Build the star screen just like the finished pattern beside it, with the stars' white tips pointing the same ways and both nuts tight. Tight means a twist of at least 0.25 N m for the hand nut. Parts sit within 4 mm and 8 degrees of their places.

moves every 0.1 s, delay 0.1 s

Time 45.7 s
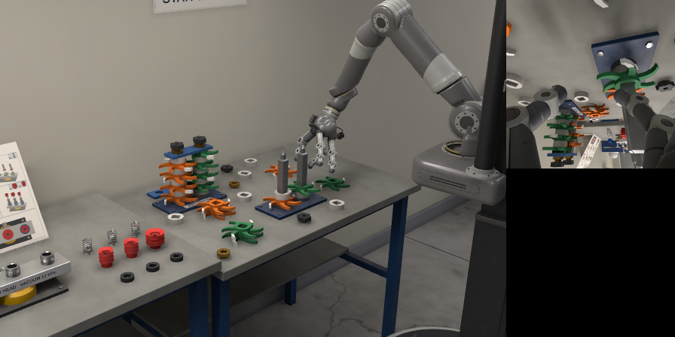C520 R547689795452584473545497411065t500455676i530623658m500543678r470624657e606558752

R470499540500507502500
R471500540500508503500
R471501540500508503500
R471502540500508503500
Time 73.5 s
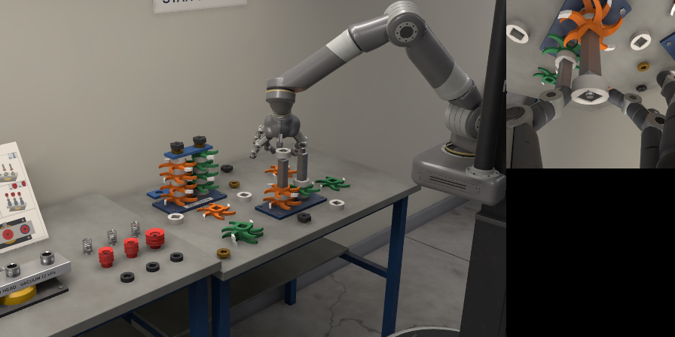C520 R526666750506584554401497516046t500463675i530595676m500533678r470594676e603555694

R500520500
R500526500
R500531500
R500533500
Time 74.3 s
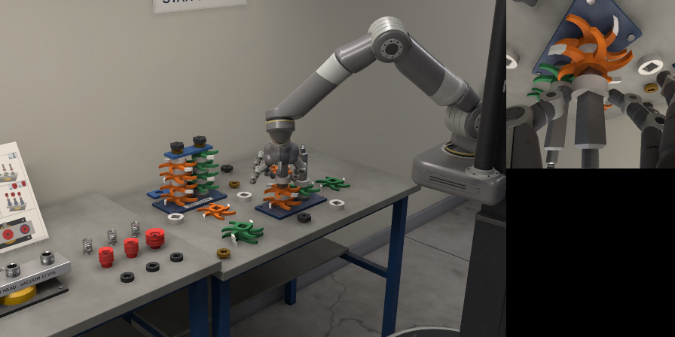C520 R526689750506584554401497516046t500463675i530595676m500533678r470594676e593566692

R500506500
R500502500
hold
hold
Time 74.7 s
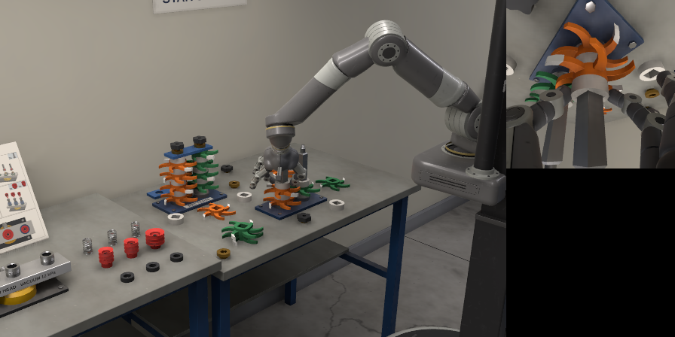C520 R526693750506584554401497516046t500463675i530595676m500533678r470594676e592568692

R500500500t500509498m500487497
R500501500t500503499m500495499
R500500500t500499500m500501500
R500498500t500498500m500502500
R500494500t500497500m500503500
R500489499t500496500m500504500
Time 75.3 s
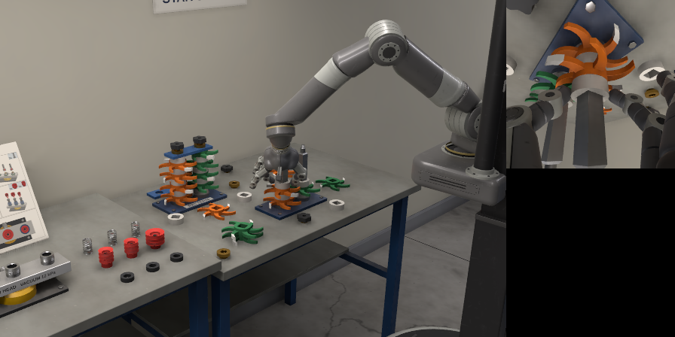C520 R526692750506584554401497516051t500461676i530595676m500535678r470594676e592568692

R497480495t500494500i500514493m500506500r500515492
R492474488500498500500t500496500i500520489r500520489
R485480474500495500500t500498500i500522486r500522486
R478489462500492499500i500516489r500517488
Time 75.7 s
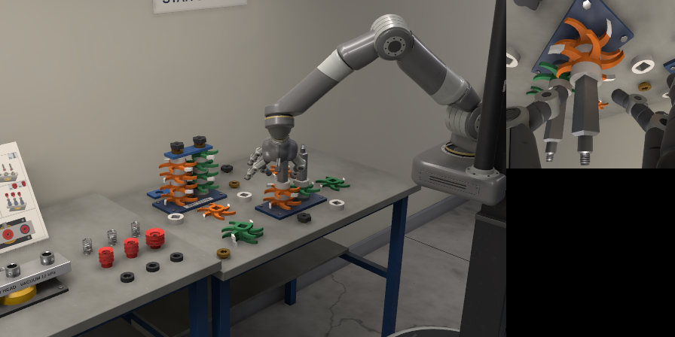C520 R523683746504584554401496514060t500457675i530609669m500540678r470609669e595564692

R475496458500491499500i500511491r500512491
R474500457500491500500i500507494
R475502458501490500500r500503497
R475504458500490500500i500505496r500501499
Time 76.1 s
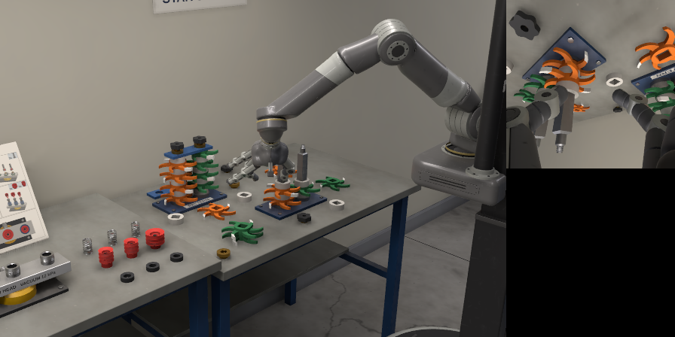C520 R512681728498584554400497500061t500457675i530620661m500541678r470624658e595566686

R475507458500490501500i500505496r500501499
R476509459500489501500
R476513459500488500500
R477517463500488500500
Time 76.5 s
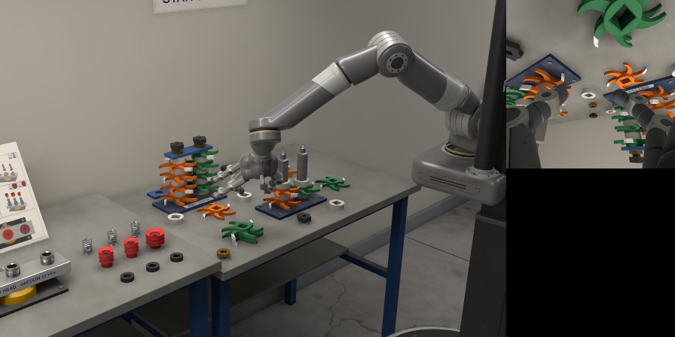C520 R503684711490584554401497486061t500457675i530624658m500541678r470623659e593573680

R482522470499489501500
R488523478499490501500
R494520488500493501500
R497515495500496501500
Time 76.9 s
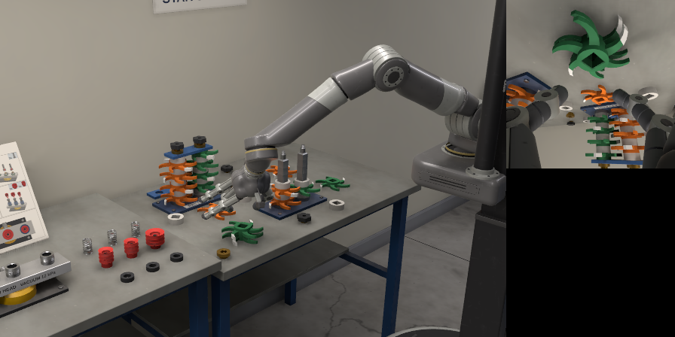C520 R494694697481584551405497469061t500457675i530625657m500541678r470623658e589582675

R499508499
hold
hold
hold
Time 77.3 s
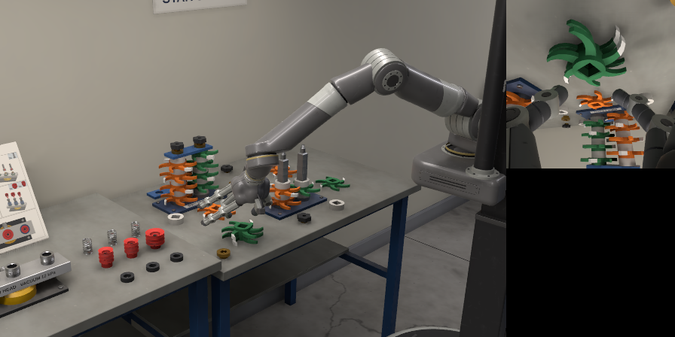C520 R494697696480584551406497467061t500457675i530625657m500541678r470623658e588584674

hold
R500509500e500505496
R500518500
R500522500
R500520500t500504500m500496500
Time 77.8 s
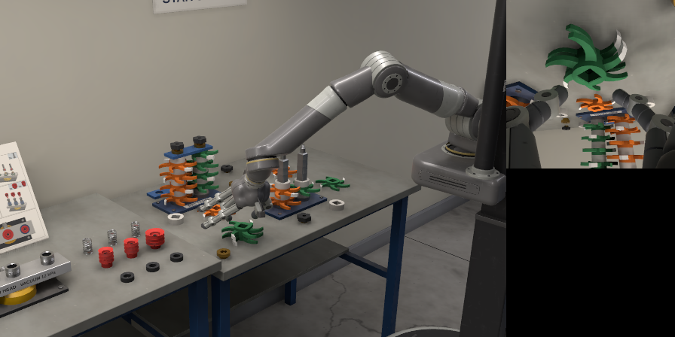C520 R494701696480584551406497467061t500457675i530625657m500541678r470623658e588586673

R501515500t500505500m500495500
R501510500
R500505500t500505500m500495500
R500502500t500499500m500495500
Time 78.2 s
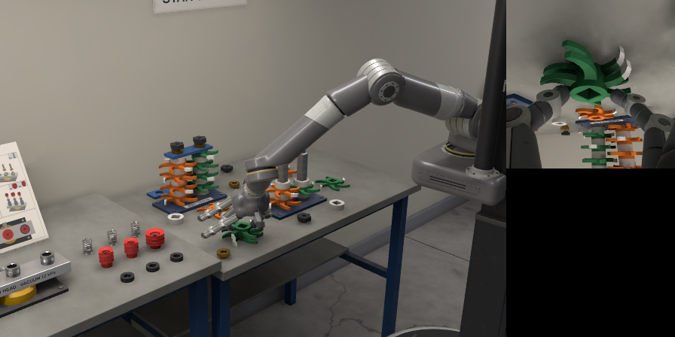C520 R494708696480584551406497467054t500460676i530625657m500537678r470623658e586591672

hold
Rm500495500
Rt500502500m500498500
Rt500506499i500498502m500493498r500499500
Rt500509499i500494505m500488497r500495504
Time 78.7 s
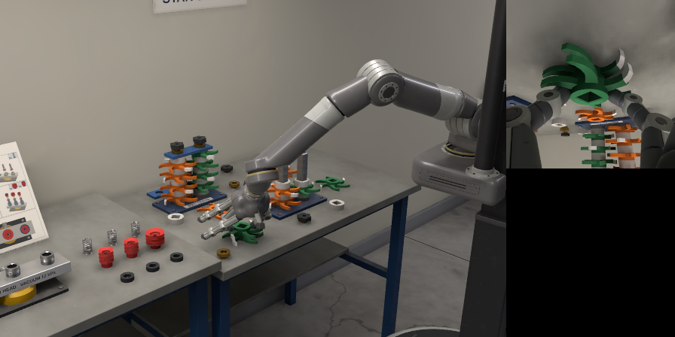C520 R494709696479584551406497467051t500460676i530625657m500534678r470623659e586591672

Rt500509498i500492506m500486496r500492507
Rt500509499i500492506r500493506
Ri500492506m500486497r500494504
R500499500t500509499i500492505m500487497r500495504
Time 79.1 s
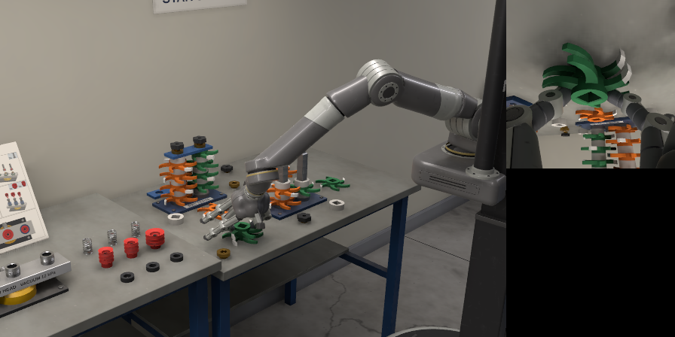C520 R494709696480584551406497467046t500462675i530616664m500532677r470613667e586591672

R500494500i500492505r500497502
R499487501t500509498i500492505
R497475504500499500500i500492505
R496464509500498500500i500492505m500487497r500499501
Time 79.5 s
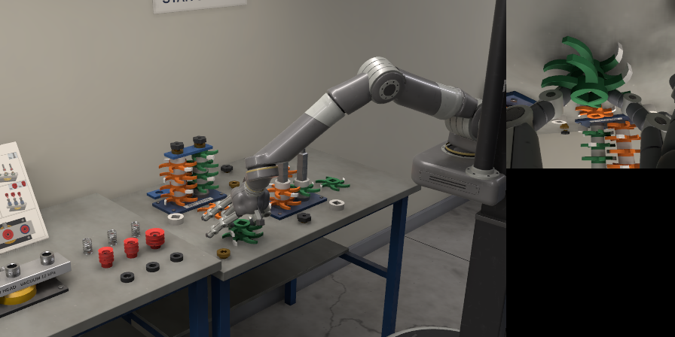C520 R493705696479584550406497467047t500462676i530607670m500532678r470608670e586589673

R496458518500494500500i500492504r500498501
R499458527500491500500i500493504r500498501
R504461535500487500500i500494503r500499500
R510465539500484500500
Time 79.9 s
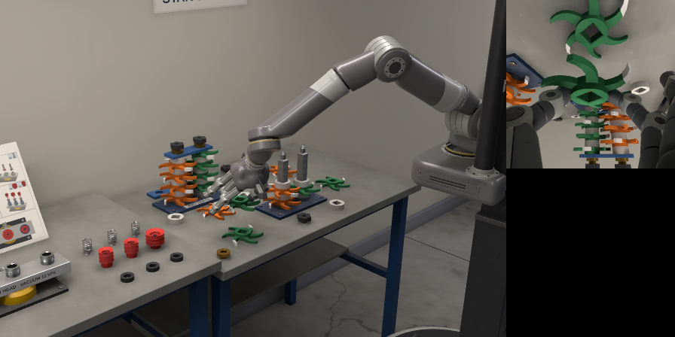C520 R492687705474584548410496457047t500462676i530598675m500532678r470603673e591576679

R515468540500483499500
R518470539500483499500
R521472538500483500500
R524472538500482500500
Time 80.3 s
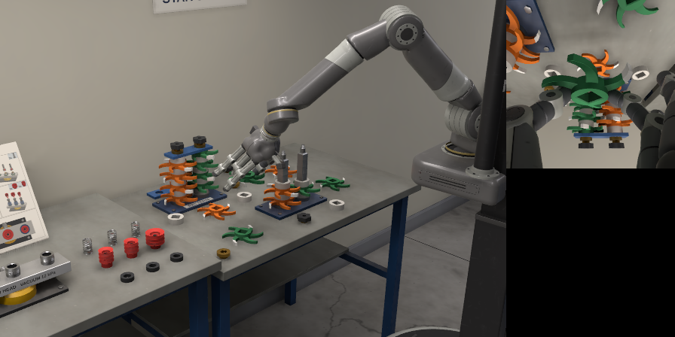C520 R498673722462584539425497434047t500463676i530595676m500532678r470601675e601557692

R526472538500482500500
R526473537500483500500
R523477532500485499500
R520481526500488499500
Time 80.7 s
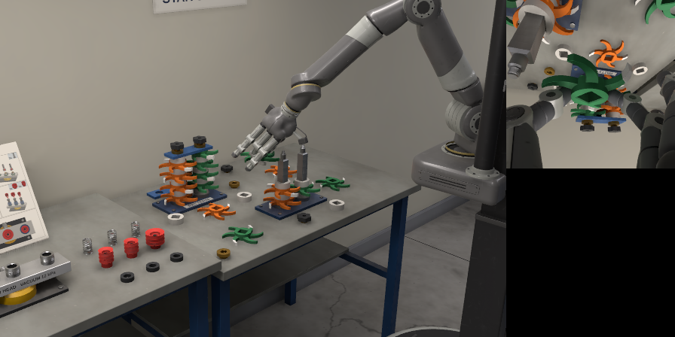C520 R509662738453584528445497416047t500463676i530595676m500532678r470601675e617543709

R519484523500489500500
R517487519499491500500
R515489517499492499500
R514490515500492499500
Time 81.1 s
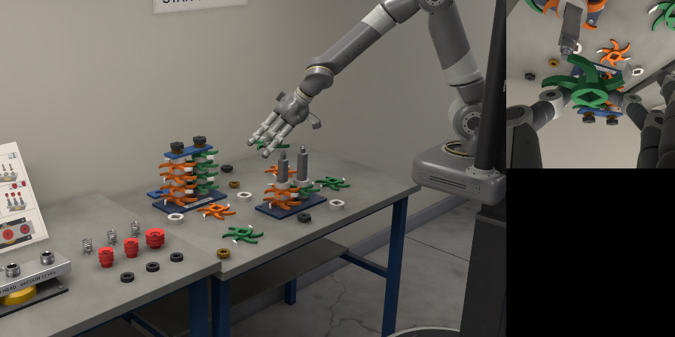C520 R517655747449584520459497409047t500463676i530595676m500532678r470601675e629537721

R513490515500493500500
R514491515499493500500
R514493515499492499500
R514493515500492500500
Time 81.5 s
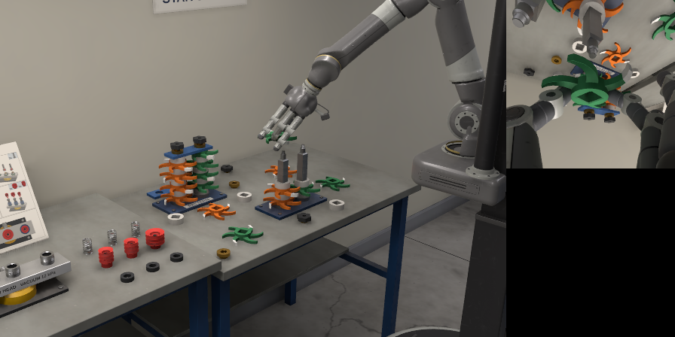C520 R523651754447584513470497405047t500463676i530595676m500532678r470601675e637535728

R515493514500492500500
R515493513500492500500
R515495514500492500500
R518499515500492500500
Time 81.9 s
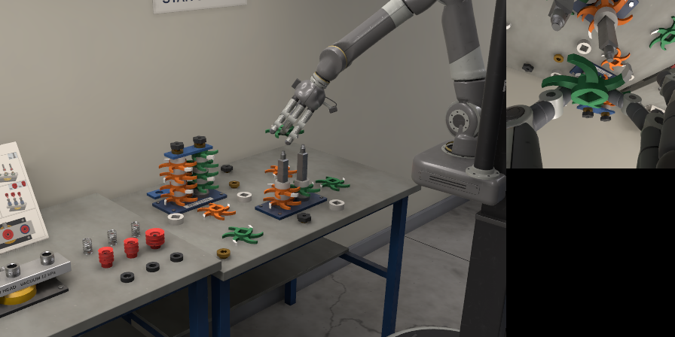C520 R529648759446584508481497402047t500463676i530595676m500532678r470601675e644533732

R520501515500491500500
R521502515500490500500e511500507
R521508514499491500500e508501509
R520519509499492500500
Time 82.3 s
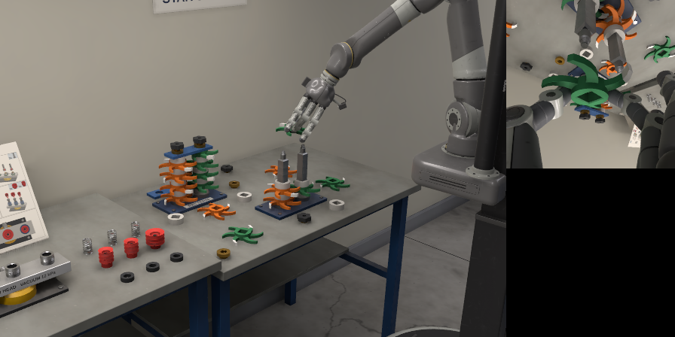C520 R538648766445584500496497400047t500463676i530595676m500532678r470601675e650533735

R517524506500494500500
R511520502
R506513499
hold
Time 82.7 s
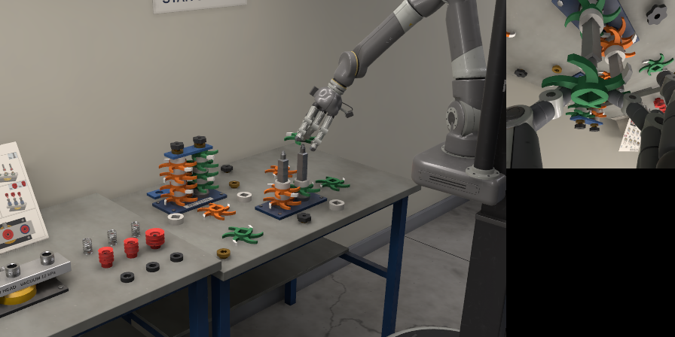C520 R545657768445584496502497400047t500463676i530595676m500532678r470601675e652534742

hold
R500500500
hold
R500503500500499499500
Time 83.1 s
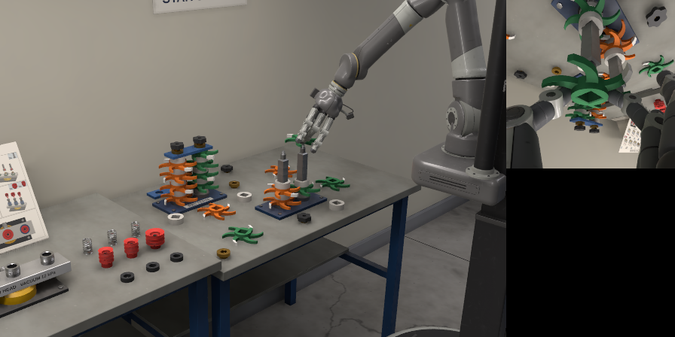C520 R545658768445584496502497400047t500463676i530595676m500532678r470601675e651535743

R501508500
R501513499500500498500
R501516499
R500517499500500499500
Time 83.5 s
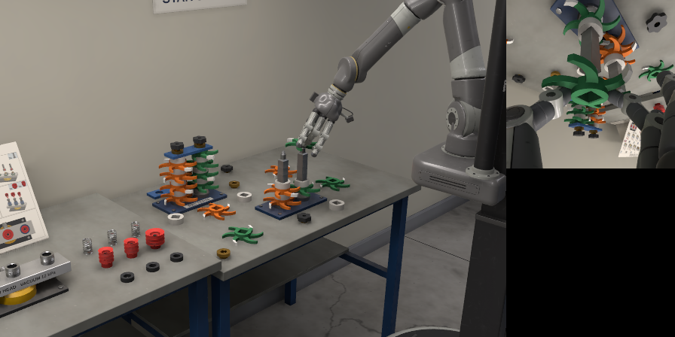C520 R545663768447585496503497400047t500463676i530595676m500532678r470601675e650536746

R501515500
R501515500e496507517
R500517500e496509519
R500522501e493511521
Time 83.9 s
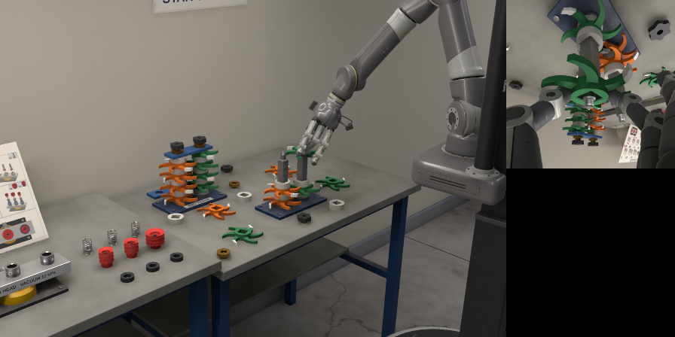C520 R545670767448585496503497400047t500462676i530595676m500533678r470601675e647538752

R500528500
R501532500
R501533499
R501529500
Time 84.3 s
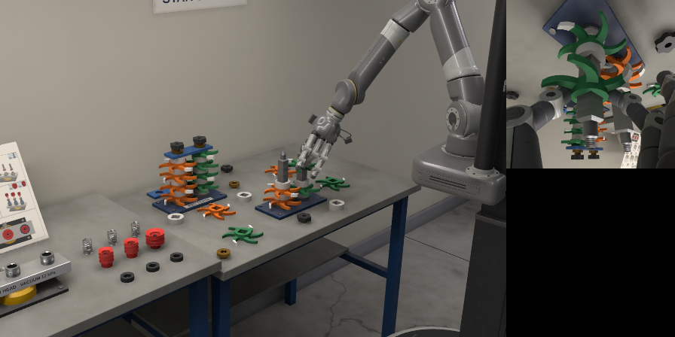C520 R545683768448585495503496400047t500462676i530595676m500533678r470601675e643545763

R500522500
R500515500
R501509500
R501504500
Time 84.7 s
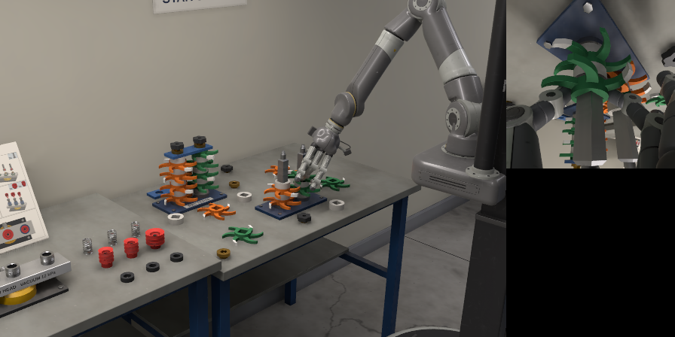C520 R545692768448585495503497400047t500462676i530595676m500533678r470601675e638552771

hold
hold
R500500500
hold
Rt500505499m500493498r500504498
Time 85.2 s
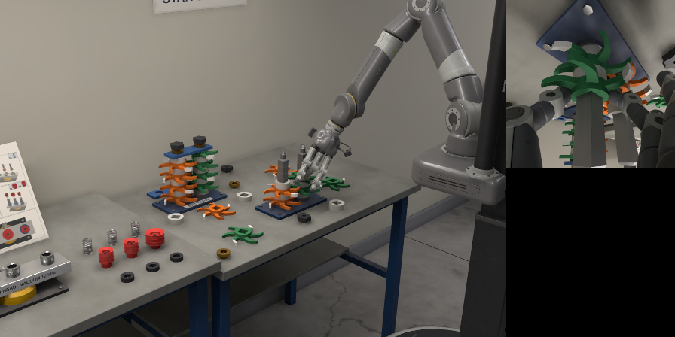C520 R545692768448585496503497400047t500462676i530595676m500533678r470601675e638552772

R500501500t500501500m500499500r500501500
R500500500500500501500t500499500m500501500
Rt500497500m500502500
R500497500t500496500m500503500
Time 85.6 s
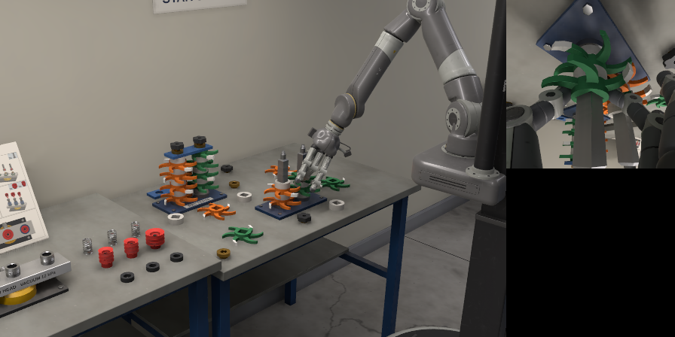C520 R545692768447585496503497400049t500462676i530595676m500534678r470601674e638553773

R500492500t500494500i500507497m500506500r500507496
R502485499500500499500t500496500i500517491r500513492
R506476497500501498500t500498500i500517490r500518488
R514475493500502494500i500515490r500512491
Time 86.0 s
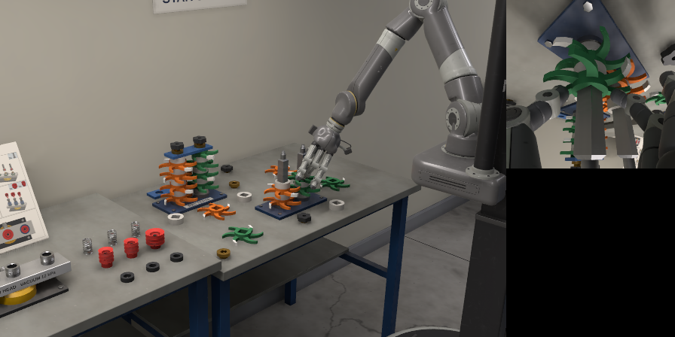C520 R546689768447585496503497400059t500457676i530602674m500539678r470604673e640550770

R526486486500503489500i500512491r500514489
R533499482500504485500t500497500i500512490m500503500r500511491e492480451
R534508483499505484500e490489463
R533515486499506484500t500498500i500505495r500507493e485495474
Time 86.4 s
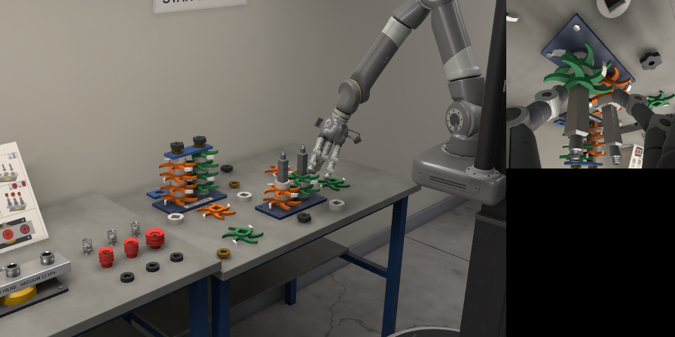C520 R556683762460591498498497400061t500457676i530619662m500541678r470618663e640539750

R530522487499506483500t500499500i500503498r500504496e478501483
R526528488499505484500
R519531491499504486500r500503497
R512529494499503489500r500503497
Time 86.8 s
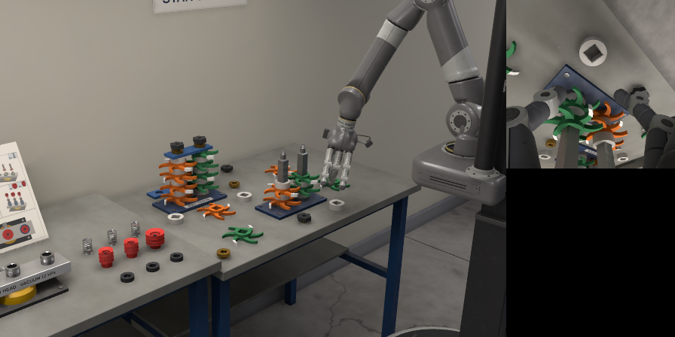C520 R568690757479598498490496401065t500455676i530625657m500543678r470621660e632540743

R506522497500502493500
R502514499500501496500r500503497
Rr500503497
Rr500503497
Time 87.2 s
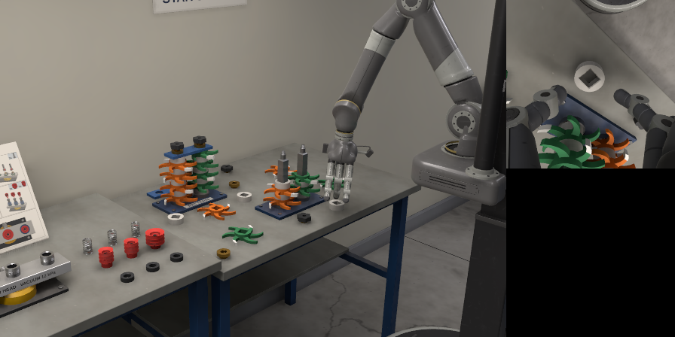C520 R573702755493600498485497401065t500455676i530625657m500543678r470619662e622545744

Rr500503497
R500500500r500503497
R500503500r500503497
R500511500
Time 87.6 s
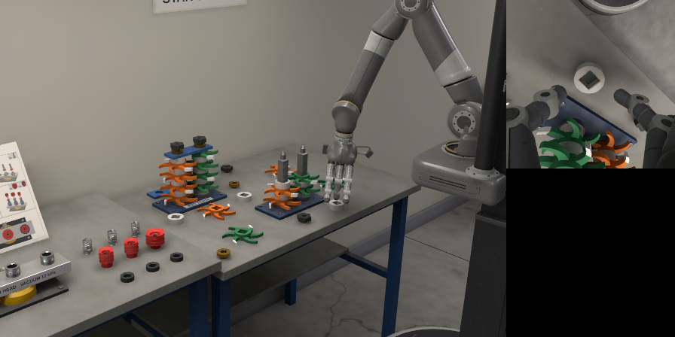C520 R573702755493600498485497401065t500455676i530625657m500543678r470617664e621545744

R500518500r500505496
R500521500
R500519500t500505500m500495500r500509492
R501513500
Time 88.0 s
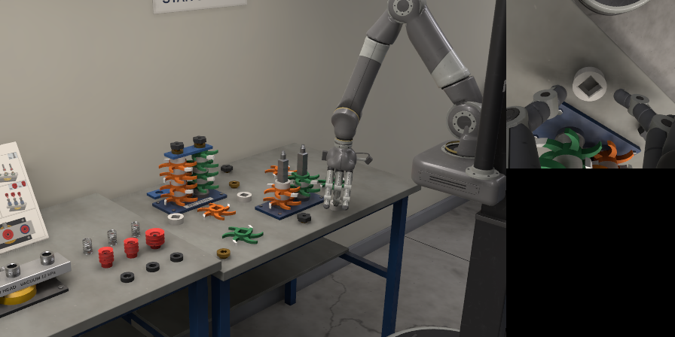C520 R573709755493600497485496401065t500455676i530625657m500543678r470618663e616549747

R501508500t500505500m500495500
Rt500505500m500495500
R500501500t500505500m500495500
Rt500505500m500495500
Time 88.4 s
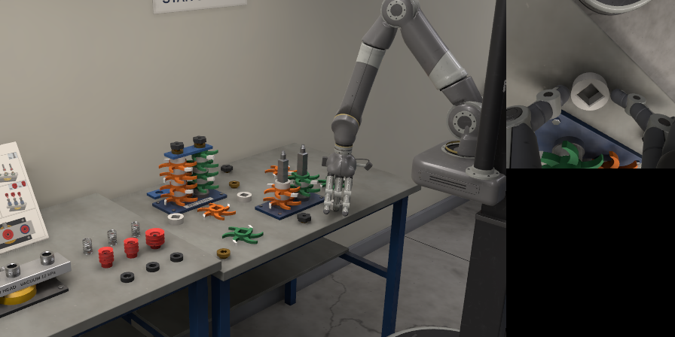C520 R573713755493600498485497401055t500459676i530625657m500538678r470621660e613552748

Rt500505500m500495500
Rt500501500m500497500
Rt500505499i500498502m500490498r500502499
Rt500510497i500494505m500484495r500498502
R500501500t500512497i500490508m500481494r500493505
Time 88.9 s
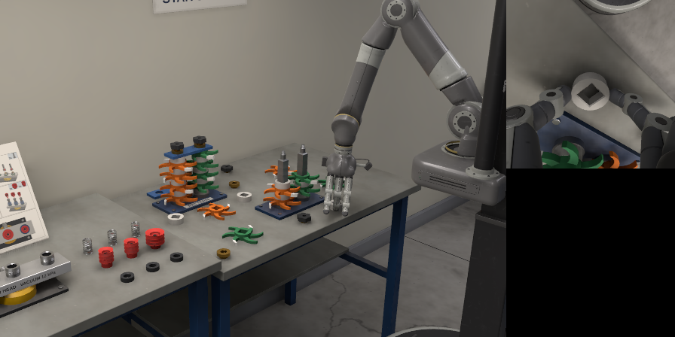C520 R573713755493600498485497401048t500463676i530624658m500534678r470622660e613552748

Rt500513497m500481495r500492506
Ri500492506r500492506
R500498500i500492505r500492505
R500493500i500492505r500492505
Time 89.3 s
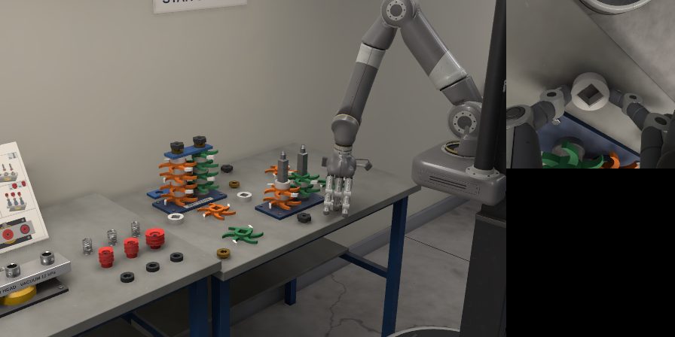C520 R573713755493600498485497401046t500463676i530615665m500533678r470614666e612552748

R501484500i500492505r500492505
R501472500i500492505r500492505
R499462500i500492505r500492505
R499455500i500493504r500493503
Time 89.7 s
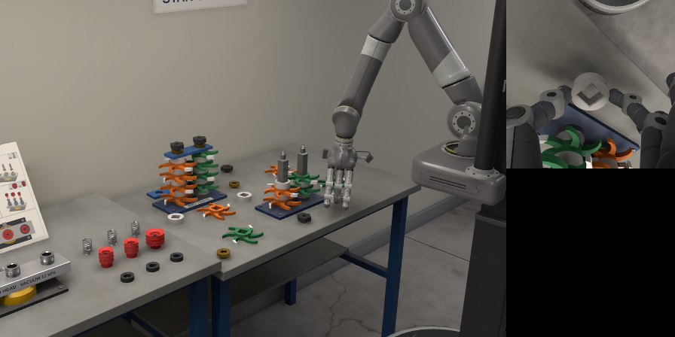C520 R573704755493600498485497401046t500464676i530604672m500533678r470603672e618547746

R498452501
R497451502500499500500
R495451502500498500500i500498501r500497501
R491452504499496499500
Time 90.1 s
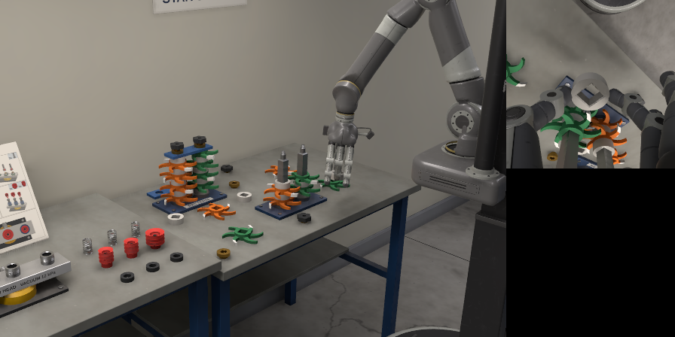C520 R572686755492600498486497401046t500464676i530599675m500533678r470597675e634537738

R484456507499495499500
R473463512500494499500
R464470516500493499500
R460476517500494499500e480507510
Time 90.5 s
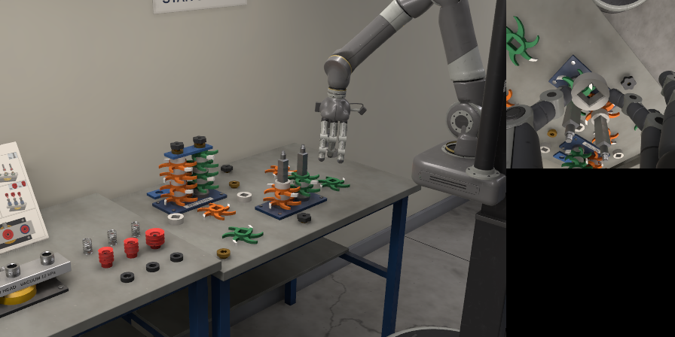C520 R564665759493600497495497400046t500464676i530598676m500533678r470595676e642534733

R460480517500496499500
R464485515
R472491513
R482500509
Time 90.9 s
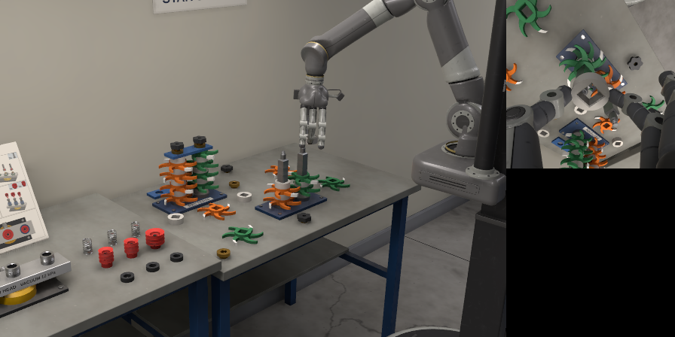C520 R547657766495600497500497400046t500464676i530598676m500533678r470595676e632538738

R490505504
hold
hold
hold
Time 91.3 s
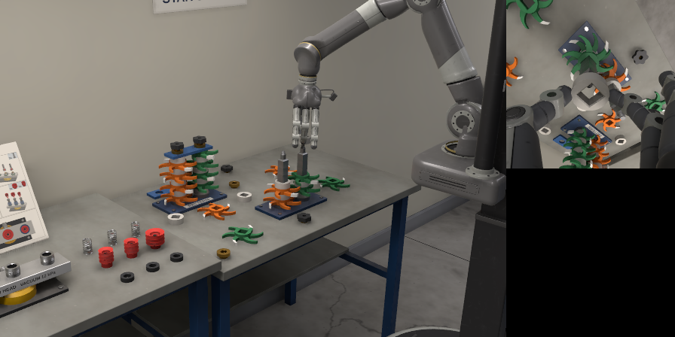C520 R543658767495600497499497400046t500464676i530598676m500533678r470595676e628540741

hold
R500506501500499500500
R500513501
R500517500500500499500
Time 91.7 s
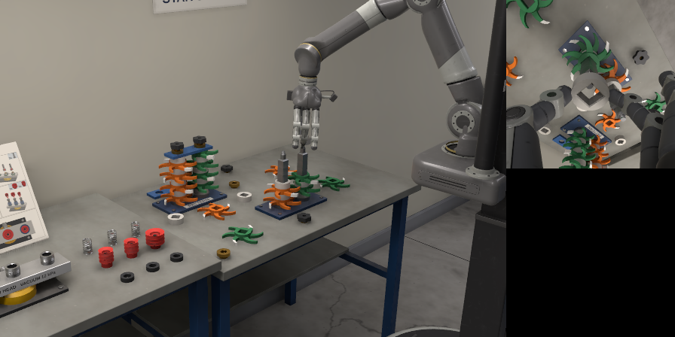C520 R543660768494600497500497400046t500464676i530598676m500533678r470595676e628541741

R500517500
R500515500
R500514500
R501518500
